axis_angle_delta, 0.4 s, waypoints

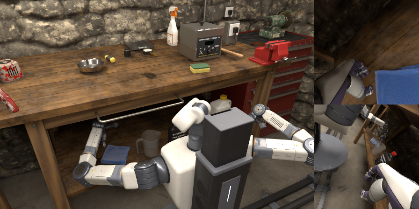R 198 -394 621, 0 -2 -100, 50 87 -1, 30, tips 15 24 125, 21 70 126, 4 69 125, -13 70 121, -28 72 109. L 667 298 492, -9 1 -100, -99 9 9, 31, tips 15 -24 124, 21 -70 125, 4 -70 125, -13 -71 122, -28 -73 110. Base. Camera -575 456 1477, 79 -35 -50, -41 -91 -2

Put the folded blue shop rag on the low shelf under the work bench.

right gripper: 3.0; thumb: 0.0 0.0 0.0; index: 0.0 0.1 0.0; ring: 0.0 0.0 0.0; little: 0.0 0.0 0.0
left position: -1.9 0.7 0.0; rotation: -0.01 0.04 1.00 28.9; gripper: 3.1; thumb: 0.0 0.0 0.0; index: 0.0 0.0 0.0; middle: 0.0 0.0 0.0; ring: 0.0 0.0 0.0; little: 0.0 0.0 0.0
base: 0.0 0.0 0.0
